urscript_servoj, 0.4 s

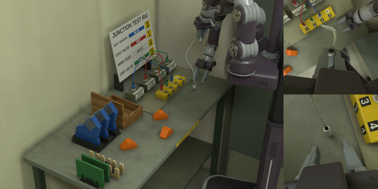R joints 41 48 75 49 60 39 -170, 332 -268 48, 20 55 -81, 94 -34 1, 52. L joints -49 4 21 115 6 19 -11, 312 -116 403, 21 -30 -93, -82 -58 0, 14. Torso joints 903. Base. Camera -65 2074 1381, 26 -81 -52, -95 -31 0
servoj([0.7241, 0.8464, 1.3149, 0.8494, 1.0459, 0.6798, -2.9618]) # right
rq_move(113) # right
servoj([-0.8605, 0.0719, 0.3604, 2.0014, 0.1040, 0.3341, -0.1852]) # left
rq_move(216) # left
set_torso([0.903])
set_base([0.000, 0.000, 0.0000])

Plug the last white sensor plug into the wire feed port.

servoj([0.7103, 0.8434, 1.3295, 0.8432, 1.0722, 0.6726, -2.9729]) # right
rq_move(255) # left
set_base([0.000, 0.000, 0.0002])
